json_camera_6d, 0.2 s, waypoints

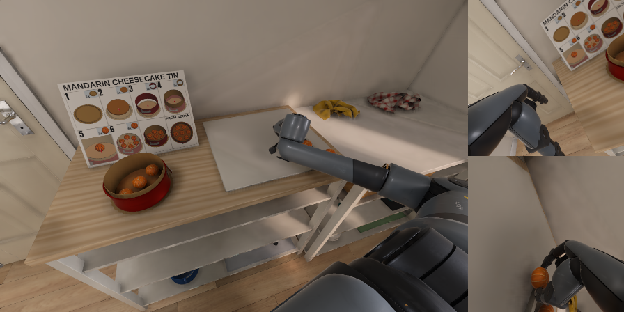R 211 -63 751, 45 43 78, -35 -72 60, 21, tips 16 20 123, 26 70 124, 6 44 71, -13 40 63. L -577 136 386, 0 73 68, 47 60 -64, 66, tips 17 11 123, 28 -100 125, 6 -44 75, -13 -40 67. Base. Head -28 43. Camera 516, 0 -73 -68
{"right": {"position": [0.211, -0.063, 0.751], "rotation": [-0.819, 0.548, 0.170, -0.354, -0.716, 0.602], "gripper": 0.021, "thumb": [0.016, 0.020, 0.123], "index": [0.026, 0.070, 0.124], "middle": [0.006, 0.044, 0.071], "ring": [-0.013, 0.040, 0.063]}, "left": {"position": [-0.577, 0.136, 0.386], "rotation": [0.883, -0.319, 0.345, 0.470, 0.603, -0.645], "gripper": 0.066, "thumb": [0.017, 0.011, 0.123], "index": [0.028, -0.100, 0.125], "middle": [0.006, -0.044, 0.075], "ring": [-0.013, -0.040, 0.067]}, "base": [0.000, 0.000, 0.000], "head": [-0.489, 0.749]}

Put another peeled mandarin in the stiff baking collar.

{"right": {"position": [0.189, -0.081, 0.725], "rotation": [-0.799, 0.587, 0.129, -0.418, -0.697, 0.582], "gripper": 0.005, "thumb": [0.018, 0.035, 0.120], "index": [0.025, 0.056, 0.122], "middle": [0.006, 0.044, 0.068], "ring": [-0.013, 0.040, 0.060]}, "left": {"position": [-0.577, 0.136, 0.386], "rotation": [0.883, -0.319, 0.345, 0.470, 0.603, -0.644], "gripper": 0.067, "thumb": [0.018, 0.010, 0.123], "index": [0.029, -0.103, 0.124], "middle": [0.006, -0.043, 0.075], "ring": [-0.013, -0.040, 0.067]}, "base": [0.000, 0.000, 0.000], "head": [-0.488, 0.750]}
